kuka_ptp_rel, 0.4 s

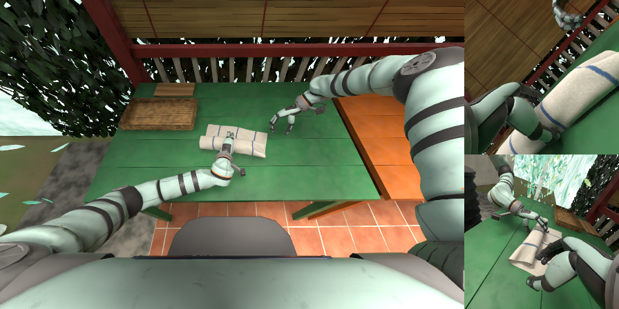R joints 96 41 -138 60 -149 -71 -65, 509 -197 109, -40 8 -91, 27 96 -4, 34, tips 13 16 104, 17 62 105, 4 63 105. L joints 35 20 -67 92 -18 -77 110, 498 7 33, 60 -6 -80, -80 8 -60, 63, tips 12 -4 104, 18 -87 105, 4 -73 106. Torso joints 294. Base. Head 0 55. Camera 103 -1 607, 51 0 -86, 0 -100 0

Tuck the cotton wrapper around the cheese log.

R: PTP_REL {A1 -0.03, A2 -0.02, A3 0.01, A4 -0.05, A5 0.01, A6 -0.03, A7 0.01}
R: GRIP(34.1)
L: PTP_REL {A1 2.59, A2 0.29, A3 3.89, A4 2.73, A5 17.97, A6 -2.85, A7 -9.40}
L: GRIP(39.9)
L: SET_thumb({thumb_x 0.2, thumb_y -11.8, thumb_z -1.9})
L: SET_index({index_x -0.1, index_y 8.5, index_z 1.3})
L: SET_middle({middle_x 0.0, middle_y 4.1, middle_z -0.9})
